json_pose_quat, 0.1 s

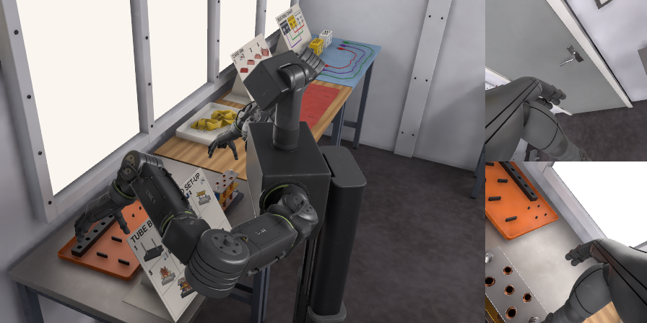R 150 -546 1049, 0 0 -100, 96 -26 1, 81, tips 12 -10 103, 20 89 104, 6 89 105, -9 34 55, -18 33 49. L 493 165 1297, 0 0 -100, -100 0 0, 81, tips 13 10 103, 18 -89 104, 3 -90 105, -11 -90 102, -24 -88 86. Base. Camera 322 1102 2071, -13 -84 -53, -99 12 4
{"right": {"position": [0.150, -0.546, 1.049], "rotation": [0.003, 0.795, 0.607, 0.000], "gripper": 0.081, "thumb": [0.012, -0.010, 0.103], "index": [0.020, 0.089, 0.104], "middle": [0.006, 0.089, 0.105], "ring": [-0.009, 0.034, 0.055], "little": [-0.018, 0.033, 0.049]}, "left": {"position": [0.493, 0.165, 1.297], "rotation": [0.001, 0.707, -0.707, -0.001], "gripper": 0.081, "thumb": [0.013, 0.010, 0.103], "index": [0.018, -0.089, 0.104], "middle": [0.003, -0.090, 0.105], "ring": [-0.011, -0.090, 0.102], "little": [-0.024, -0.088, 0.086]}, "base": [0.000, 0.000, 0.000]}

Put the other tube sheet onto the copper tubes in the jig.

{"right": {"position": [0.115, -0.553, 1.054], "rotation": [0.000, 0.745, 0.667, 0.001], "gripper": 0.080, "index": [0.020, 0.089, 0.105], "ring": [-0.008, 0.034, 0.055]}}
